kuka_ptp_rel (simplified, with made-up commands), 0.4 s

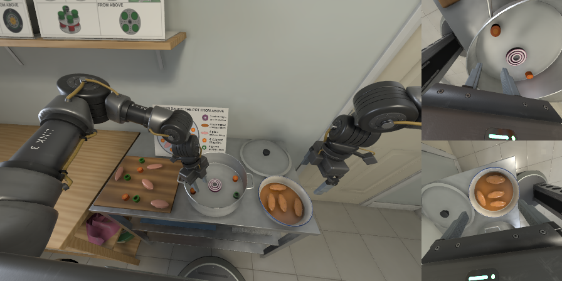R joints 118 47 -118 124 -74 12 -105, 439 -320 226, 0 0 -100, -100 2 0, 110. L joints 97 19 -112 115 -57 4 64, 419 81 125, -12 -20 -97, 86 -51 0, 42. Torso joints 804. Base. Camera 132 8 663, 71 7 -70, 10 -99 0

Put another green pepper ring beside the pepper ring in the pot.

R: PTP_REL {A1 0.12, A2 0.01, A3 0.03, A4 -0.09, A5 -0.07, A6 0.18, A7 -0.10}
L: PTP_REL {A1 4.24, A2 13.15, A3 -3.45, A4 7.74, A5 -1.05, A6 2.27, A7 -12.08}
SET_torso({t1 -1.2})
